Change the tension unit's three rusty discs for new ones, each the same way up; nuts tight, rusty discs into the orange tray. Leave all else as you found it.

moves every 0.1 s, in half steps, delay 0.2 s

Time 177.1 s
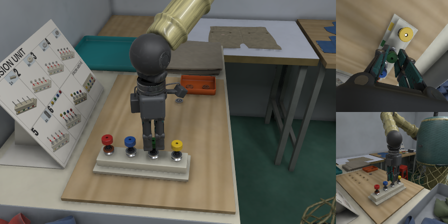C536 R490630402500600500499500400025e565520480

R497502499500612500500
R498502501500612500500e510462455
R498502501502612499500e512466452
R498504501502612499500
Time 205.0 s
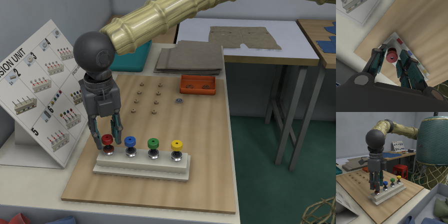C536 R460630406500600500595500532035e557548473

R500498500500604500500
R502500499500604500500e499488492
R500500500500604500500
R500500500500604500500e501486491
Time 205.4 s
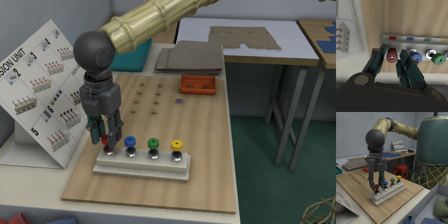C536 R460630406500600500590500456035e557545471

R500498500500604500500
R502498499500604500500e501484491
R502498499500604500500
R502500499500604500500
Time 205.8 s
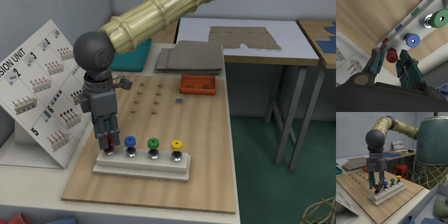C536 R460630406500600500533500405035e557541469

R500500500500604500500e502484487
R498498501500604500500
R498498501500606500500
R500500500500608500500e503482484
